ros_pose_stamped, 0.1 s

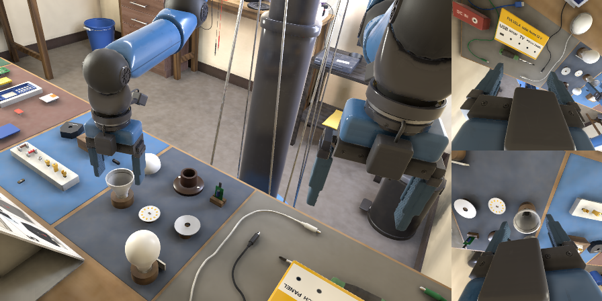R 479 -227 83, 0 1 -100, 10 -99 -1, 77. L 609 192 282, 0 0 -100, 0 -100 0, 94. Base. Camera 949 105 570, -78 -19 -60, -30 95 9
right_pose: {position: {x: 0.4786, y: -0.2272, z: 0.0827}, orientation: {x: -0.999, y: -0.050, z: -0.002, w: 0.004}}
right_gripper: {position: 0.0770}
left_pose: {position: {x: 0.6087, y: 0.1923, z: 0.2817}, orientation: {x: -1.000, y: 0.000, z: 0.000, w: 0.000}}
left_gripper: {position: 0.0940}
base: {forward: 0.0000, left: 0.0000, turn_left: 0.000}

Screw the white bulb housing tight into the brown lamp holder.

right_pose: {position: {x: 0.4789, y: -0.2272, z: 0.0694}, orientation: {x: -0.999, y: -0.049, z: -0.002, w: 0.002}}
left_pose: {position: {x: 0.6088, y: 0.1922, z: 0.2817}, orientation: {x: -1.000, y: 0.000, z: 0.000, w: 0.000}}
base: {forward: 0.0001, left: 0.0000, turn_left: 0.000}
